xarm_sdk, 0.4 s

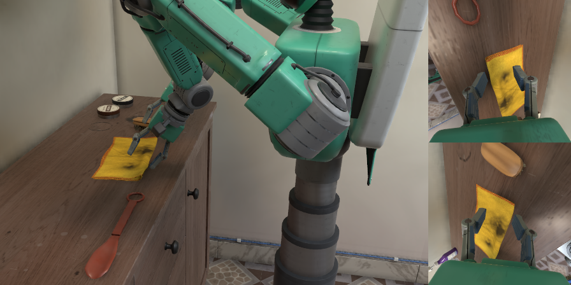R 473 -140 895, 55 16 -82, -80 -20 -57, 52. L 422 65 895, 55 14 -82, 80 20 57, 52. Base. Camera -10 1019 1390, 23 -89 -40, -96 -27 2
right.set_servo_cartesian([472.7, -140.0, 895.2, -145.1, 0.9, -75.3])
right.set_gripper_position(383)
left.set_servo_cartesian([422.4, 65.0, 894.7, 145.5, 0.0, 104.0])
left.set_gripper_position(378)
base.move(0.0, 0.0, 0.0)

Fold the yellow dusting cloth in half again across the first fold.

right.set_servo_cartesian([459.7, -135.9, 916.3, -153.9, 4.7, -86.2])
left.set_servo_cartesian([454.6, 68.1, 914.5, 154.3, 0.8, 91.4])
base.move(-0.1, 0.1, 0.0)
